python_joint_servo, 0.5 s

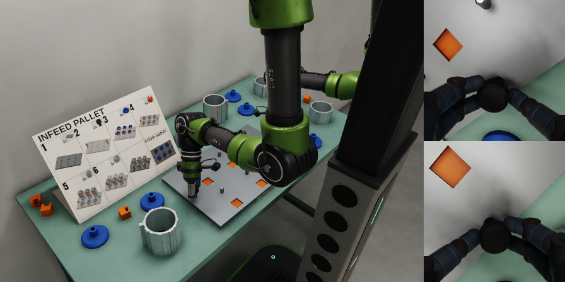R joints -2 -22 101 20 -100 45, 281 -196 60, 13 -13 -98, 72 -67 18, 23, tips 0 -22 145, 12 18 147, -12 19 147. L joints -7 -20 99 -20 -101 -44, 300 211 60, 12 -15 -98, -62 76 -19, 23, tips 0 21 145, 12 -18 146, -12 -19 146. Torso joints 836. Base. Camera -264 731 864, 53 -57 -62, -73 -68 0
right.servo_j([-0.027, -0.386, 1.762, 0.355, -1.748, 0.777])
right.gripper.move(0.023)
right.move_thumb(0.000, -0.022, 0.145)
right.move_index(0.012, 0.018, 0.147)
right.move_middle(-0.012, 0.019, 0.147)
left.servo_j([-0.124, -0.342, 1.731, -0.343, -1.765, -0.762])
left.gripper.move(0.023)
left.move_thumb(0.000, 0.021, 0.145)
left.move_index(0.012, -0.018, 0.146)
left.move_middle(-0.012, -0.019, 0.146)
torso.move(0.836)
base.move(0.000, 0.000, 0.000)

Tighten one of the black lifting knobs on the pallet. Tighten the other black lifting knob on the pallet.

right.servo_j([0.003, -0.479, 1.821, 0.499, -1.119, 1.913])
right.gripper.move(0.008)
right.move_thumb(0.000, -0.003, 0.139)
right.move_index(0.012, 0.004, 0.142)
right.move_middle(-0.012, 0.007, 0.142)
left.servo_j([-0.164, -0.429, 1.789, -0.503, -1.145, -1.901])
left.gripper.move(0.008)
left.move_thumb(0.000, 0.003, 0.139)
left.move_index(0.012, -0.007, 0.143)
left.move_middle(-0.012, -0.008, 0.142)
